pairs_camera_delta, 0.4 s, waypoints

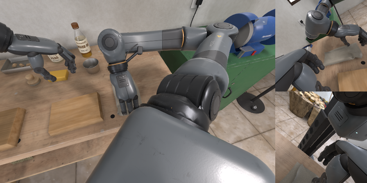R -28 42 453, 0 58 82, 32 78 -55, 43, tips 17 17 123, 26 76 124, 6 76 124, -15 76 121. L -247 -62 378, 0 59 81, -72 56 -40, 45, tips 17 -16 123, 26 -77 125, 6 -77 124, -15 -77 121. Camera 465, 0 -59 -81

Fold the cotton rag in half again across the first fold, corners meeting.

R: position x=+3 y=+31 z=+47 thumb thumb_x=+0 thumb_y=+0 thumb_z=+0 index index_x=+0 index_y=+0 index_z=+0 middle middle_x=+0 middle_y=+0 middle_z=+0 ring ring_x=+0 ring_y=+0 ring_z=+0 | L: position x=-1 y=+0 z=+0 grip=+1 thumb thumb_x=+0 thumb_y=+0 thumb_z=+0 index index_x=+0 index_y=+0 index_z=+0 middle middle_x=+0 middle_y=+0 middle_z=+0 ring ring_x=+0 ring_y=+0 ring_z=+0
